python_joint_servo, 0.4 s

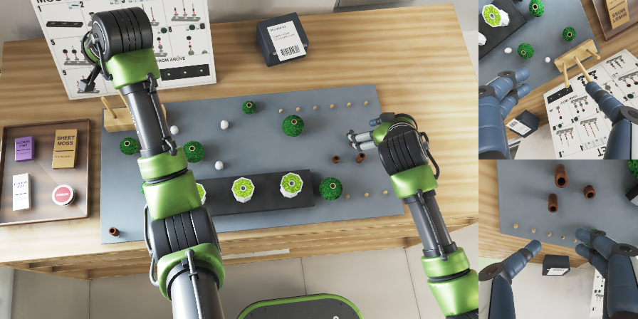R joints -11 2 97 -34 -63 -92, 602 -151 127, 43 24 -87, -50 87 -1, 45, tips 0 -31 145, 12 30 147, -12 30 147. L joints 11 37 81 -25 -86 -144, 691 387 303, 0 -1 -100, 61 79 -1, 73, tips 0 46 145, 12 -45 147, -12 -45 147. Torso joints 716. Camera 230 193 1082, 33 -3 -94, -11 -99 -1
right.servo_j([-0.195, 0.033, 1.699, -0.585, -1.096, -1.604])
right.gripper.move(0.045)
right.move_thumb(0.000, -0.031, 0.145)
right.move_index(0.012, 0.030, 0.147)
right.move_middle(-0.012, 0.030, 0.147)
left.servo_j([0.193, 0.644, 1.419, -0.434, -1.509, -2.515])
left.gripper.move(0.073)
left.move_thumb(0.000, 0.046, 0.145)
left.move_index(0.012, -0.045, 0.147)
left.move_middle(-0.012, -0.045, 0.147)
torso.move(0.716)

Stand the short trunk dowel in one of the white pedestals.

right.gripper.move(0.044)
right.move_thumb(0.000, -0.031, 0.146)
left.servo_j([0.199, 0.655, 1.407, -0.431, -1.501, -2.518])
